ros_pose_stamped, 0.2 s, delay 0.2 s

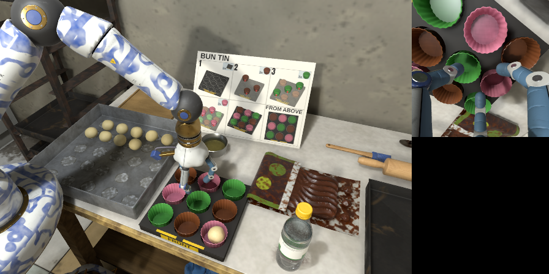R 390 -363 89, 0 -1 -100, 100 8 0, 54, tips 0 -35 146, 30 17 147, -30 17 146. Base. Camera -77 -647 706, 68 35 -64, 44 -90 -3
pose: {position: {x: 0.3899, y: -0.3632, z: 0.0889}, orientation: {x: 0.677, y: 0.736, z: -0.003, w: 0.004}}
gripper: {position: 0.0536}
thumb: {thumb_x: 0.0000, thumb_y: -0.0352, thumb_z: 0.1464}
index: {index_x: 0.0300, index_y: 0.0174, index_z: 0.1467}
middle: {middle_x: -0.0299, middle_y: 0.0173, middle_z: 0.1464}
base: {forward: 0.0000, left: 0.0000, turn_left: 0.000}

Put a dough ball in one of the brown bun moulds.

pose: {position: {x: 0.4544, y: -0.2899, z: 0.0892}, orientation: {x: 0.677, y: 0.736, z: -0.001, w: 0.003}}
gripper: {position: 0.0534}
thumb: {thumb_x: 0.0000, thumb_y: -0.0344, thumb_z: 0.1464}
index: {index_x: 0.0302, index_y: 0.0173, index_z: 0.1466}
middle: {middle_x: -0.0300, middle_y: 0.0173, middle_z: 0.1463}
base: {forward: 0.0000, left: 0.0001, turn_left: 0.000}
